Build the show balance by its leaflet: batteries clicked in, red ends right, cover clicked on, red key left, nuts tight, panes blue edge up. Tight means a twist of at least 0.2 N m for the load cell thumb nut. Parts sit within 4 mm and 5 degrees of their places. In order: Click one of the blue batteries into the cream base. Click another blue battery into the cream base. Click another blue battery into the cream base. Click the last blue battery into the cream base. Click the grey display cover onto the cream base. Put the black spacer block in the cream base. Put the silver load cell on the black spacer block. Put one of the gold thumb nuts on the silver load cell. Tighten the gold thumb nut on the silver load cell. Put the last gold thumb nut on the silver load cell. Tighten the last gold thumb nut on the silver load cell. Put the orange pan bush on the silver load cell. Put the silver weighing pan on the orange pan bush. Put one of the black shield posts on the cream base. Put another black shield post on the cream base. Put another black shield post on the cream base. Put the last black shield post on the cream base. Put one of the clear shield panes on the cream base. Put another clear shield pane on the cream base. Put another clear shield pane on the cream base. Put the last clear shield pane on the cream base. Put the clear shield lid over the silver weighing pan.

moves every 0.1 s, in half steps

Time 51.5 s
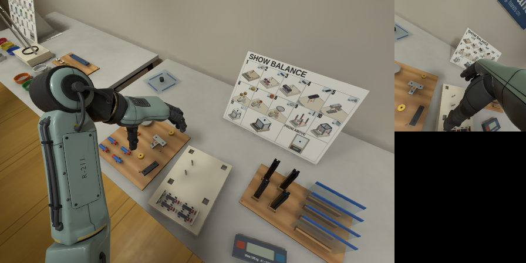C553 R469609331501600500580500560115t519487648i527625649m505626650r484626645e454600239

hold
Rm500498500
Ri497500500m500477498r500488501
Ri495500500m501448482r500451492
Ri493500499m502436455r502430465
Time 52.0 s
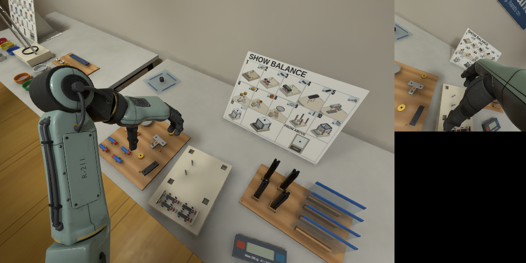C553 R469609331501600500580500560106t519487648i525625649m505599646r484607646e454600239

Rm502454450r503441438
Rm502480465r504473445
hold
Rm500498492r500500491
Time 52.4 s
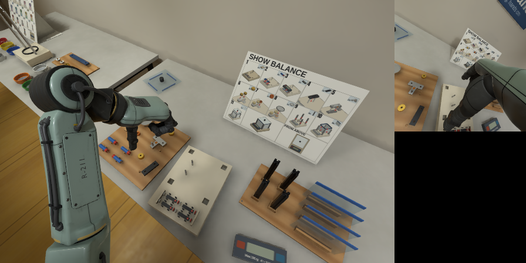C553 R469609331501600500580500560081t520487647i520621650m508552595r487549581e454600239

Ri500501500m500500494
R496504502t500503501i500497500
R487510506500498500500t500507501i500494500
R476516511500494500500t500510501i500491500
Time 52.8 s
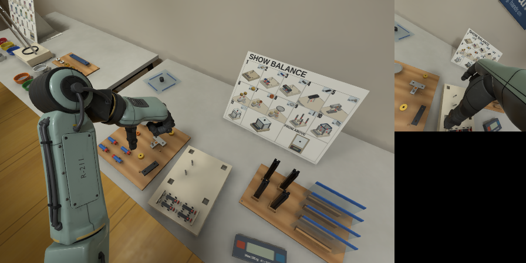C553 R467610332501600500579500561073t520492649i520616650m508553590r487549580e454600239

R469524516500494500500t500511500i500490500
R459532519500492500500t500510500i500490500
R447538523500490500500t500510500i500490500
R442542527500490500500t500511500i500489500
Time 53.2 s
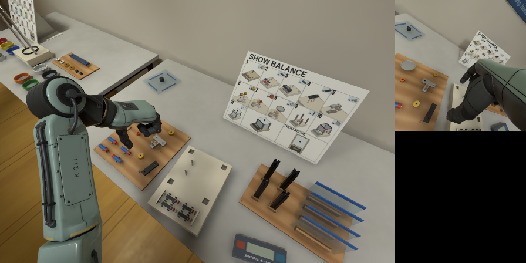C553 R457618337501600499575500566053t520505649i520603650m508553590r487549580e451600239

R441542529502488501500t500511500i500489500
R442542527502488501500t500511500i500489500
R443542525502490501500t500510500i500489500
R443542525502490501500t500510500i500490500
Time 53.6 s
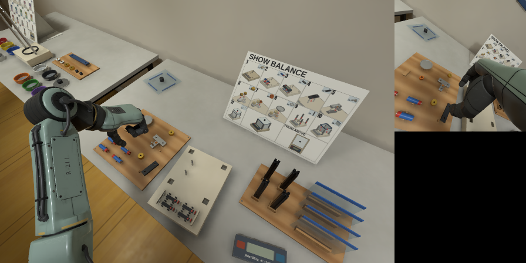C553 R444627343501600499569500572033t520519649i520589650m508553590r487549580e447599240

R442542527502488501500t500510500i500495500
R444542528502488501500t500499500
R444542528502488501500t500509499i501488498m500500498r500500498
R449538524502490501500t500501500i500498500m500500499r500499500
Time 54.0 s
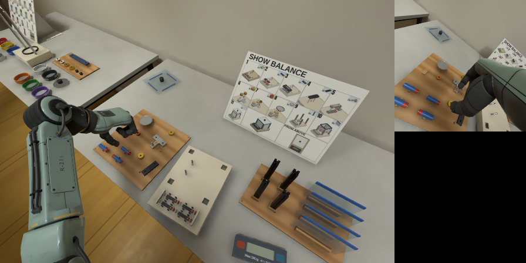C553 R432637349501600499562500578021t520526649i521580649m508552589r487549579e443597243

R457532520502492501500t500505500m500500501r500500501
R467524514502494501500m500500501r500500501
R476516511502494501500m500500501
R486508507
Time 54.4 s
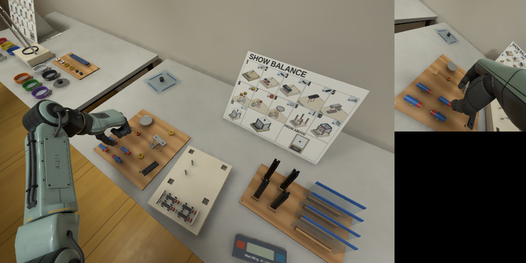C553 R425642352501600500559499581020t520528649i520583650m508552590r487548580e440595245

hold
hold
hold
hold
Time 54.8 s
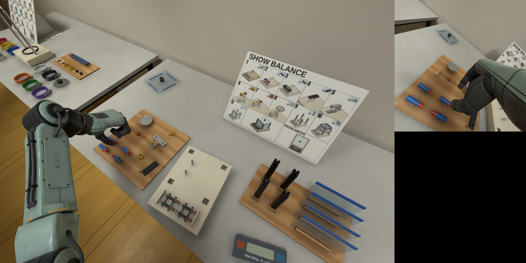C553 R424642352501600500559499581020t520528649i520583650m508552590r487548580e440595246

R501506498t500502500i500498500
R502514497t500501500i500499500
R505520496t500510498i501490498m500500498r500500498
R506524494t500501500i500498500m499500500r499500500
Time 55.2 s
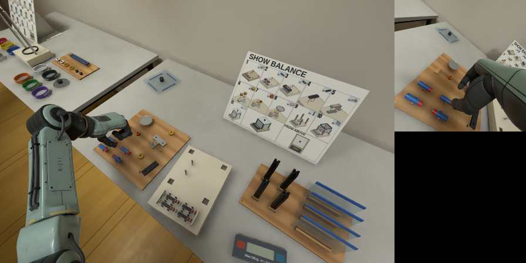C553 R425645352501600500559499581012t520534648i521578649m508552589r487548579e441595245

R507532493500502500500t500501500i500499500m500500501r500500501
R507540493t500511498i501490498m500500499r500500499
R506542494t500499500i499500500m501500500r501500500
R504542493t500502500i500498500
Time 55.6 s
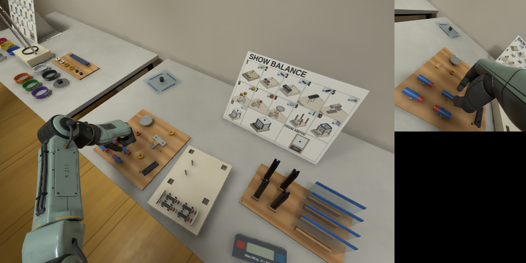C553 R426654350501600500559500580007t520537648i521574649m508552589r487548579e441596243

R502536497t500494501i499507501m500500501r500500501
R501530498500500500500
R500522500
R500516500
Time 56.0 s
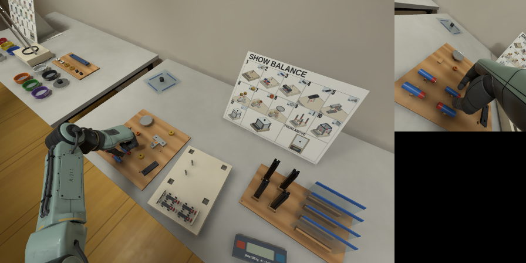C553 R427660350501600500560500580013t520533648i520579650m508552590r487548580e442596243

hold
R500502500
hold
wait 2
R500502500
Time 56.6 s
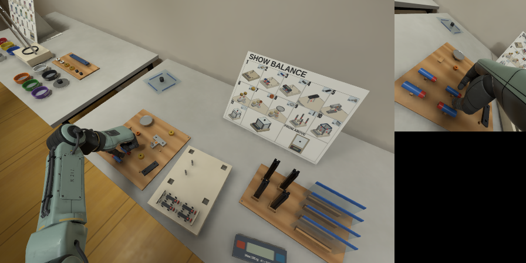C553 R427661350501600500559500580014t520533648i520579650m508552590r487548580e442596243

hold
R500504500
R500504500
R500504500
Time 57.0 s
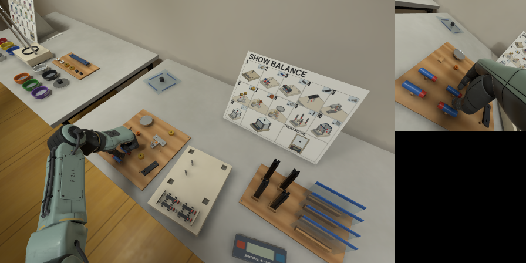C553 R427662350501600500559500580014t520533648i520579650m508552590r487548580e442596243

R500504500
R500506500
hold
R500504500
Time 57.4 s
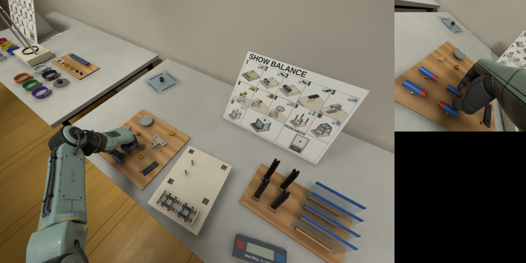C553 R427663350501600500559500580014t520533648i520579650m508552590r487548580e441596243

R500504500
R500504500
R500506500
R501506498i500500501
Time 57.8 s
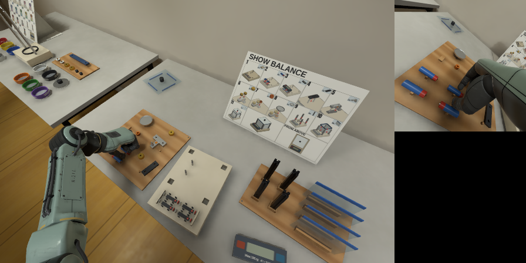C553 R427663350501600500560500580013t520533648i520579649m508552590r487548580e441596244

R500500500t500501500i500501500
R500500500t500507499i500495499m500500498r500500498
Rt501513497i502489497m500499496r500500496
Rt501514497i502487497
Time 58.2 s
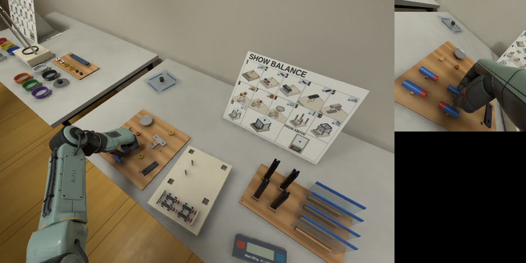C553 R427664350501600500560500580002t520541647i522572648m508552587r487548577e441596244

Rt501510497m500500496r500500496
Rt501508498i501492498m500500496r500500497
R498500499t501504499i500495499m500500496r500500497
Rt501503500i500497499m500500496r500501497
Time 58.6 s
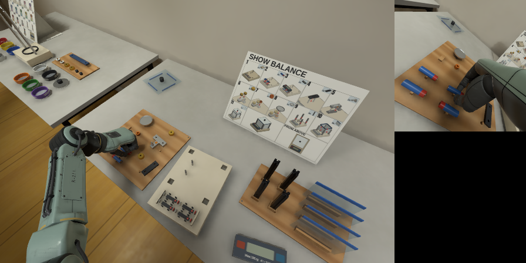C553 R427663350501600500560500580000t519543647i521571648m508552582r487549573e441596243

Rt501499501i500501500m500500496r500501497
Ri500499500m500500496r500501497
R500498500t501502500i500497500m500501497r500501497
R500496500
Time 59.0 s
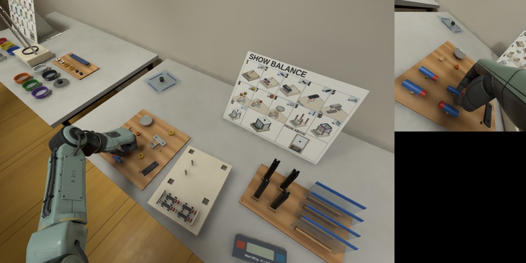C553 R427663350501600500559500580002t520542648i521572649m508553577r487550569e441596243

R500492500t501504499i500496499m500502499r500502499
R500488500t501505499i501495499m500501499r500501499
R500484500t501504499
R500482500
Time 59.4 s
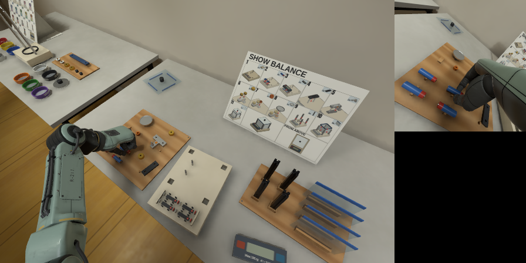C553 R427661350501600500560500580001t520542648i522571649m508554576r487551568e442596243

R502480501
R502478501m500500501
R500482500
R500490500
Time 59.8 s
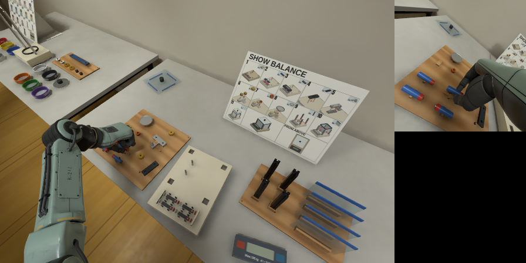C553 R427656350501600500559500580001t520542648i522571649m508554577r487551568e442596243

hold
hold
R504490498
R507478493
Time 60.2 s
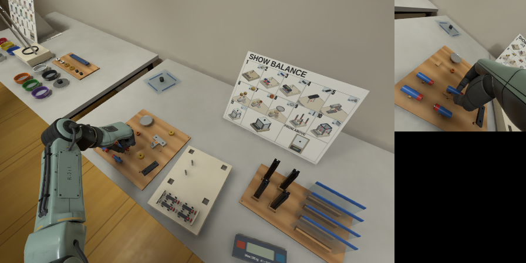C553 R427655350501600500560500580001t520542648i522571649m508554577r487551568e442596243

R512468489
R517460485
R525456480t501505499i501495498
R534458472t501506499i501493498m500500499
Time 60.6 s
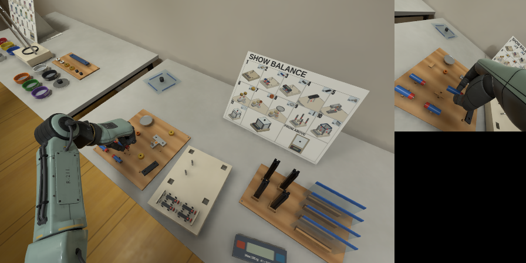C553 R432646346501600500559499580001t520542648i522571649m508554577r487551568e444599239

R543468466t501508498i501492498
R549480457498498499500t501510497i501491497
R552492452498496499500t501511497i501490497
R553500451500496500500t502513496i502488496
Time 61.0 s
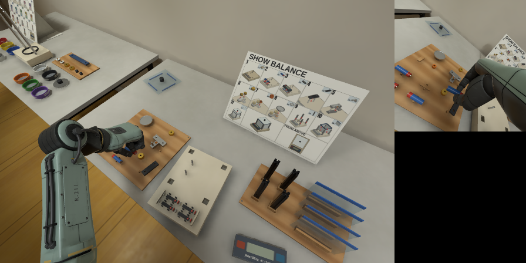C553 R443642336501600500558500582000t520543648i522570649m508554576r487551568e449603230

R556500450i502489496
R556500450500498500500i502487496
R556500450498496499500t501513496
R557500451498496499500
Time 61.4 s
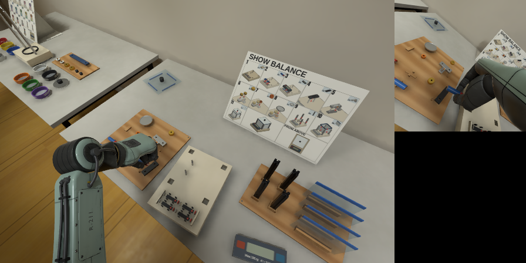C553 R455642325501600500556499583000t520543648i522570649m508554576r487551568e455607217

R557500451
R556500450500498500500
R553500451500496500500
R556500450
